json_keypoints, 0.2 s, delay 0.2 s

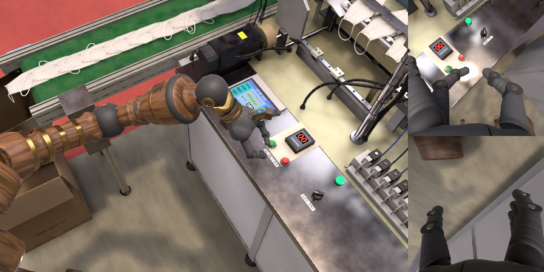R 96 -306 302, 10 -7 -99, 99 3 10, 126, tips 0 -75 145, 23 74 147, 0 74 147, -23 74 147. L 661 544 990, 63 -4 -78, -6 -100 0, 24, tips 0 22 145, 23 -103 129, 0 -20 147, -23 -103 129. Camera 643 18 1871, -14 50 -85, 97 26 -1
{"right": {"points": [84.3, -297.2, 420.7, 23.6, -308.2, 294.5, 168.9, -303.8, 308.8], "thumb": [0.0, -75.3, 145.1], "index": [23.0, 73.6, 146.7], "middle": [0.0, 73.6, 146.7], "ring": [-23.0, 73.6, 146.7]}, "left": {"points": [585.5, 548.1, 1083.1, 659.4, 521.9, 989.6, 661.8, 565.7, 989.6], "thumb": [0.0, 21.7, 145.1], "index": [23.0, -102.6, 128.9], "middle": [0.0, -20.0, 146.8], "ring": [-23.0, -102.7, 128.9]}}

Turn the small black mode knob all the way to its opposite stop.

{"right": {"points": [83.9, -297.3, 420.7, 23.3, -308.3, 294.4, 168.6, -304.0, 308.8]}, "left": {"points": [676.4, 522.1, 1061.0, 746.6, 497.4, 964.3, 748.6, 541.2, 964.5], "thumb": [0.0, 21.4, 145.2], "index": [23.0, -102.5, 129.4], "middle": [0.0, -19.9, 146.8], "ring": [-23.0, -103.4, 128.5]}}
